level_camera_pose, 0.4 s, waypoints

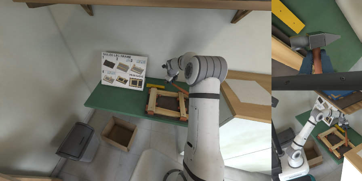R 311 586 640, 27 94 20, 74 -34 58, 16. Base. Head 29 47. Camera 1508, 0 73 68, 100 0 0
R578646410527594520574466558016 B500500500 E500500

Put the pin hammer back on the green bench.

R581647415519594528553466578000 E501500
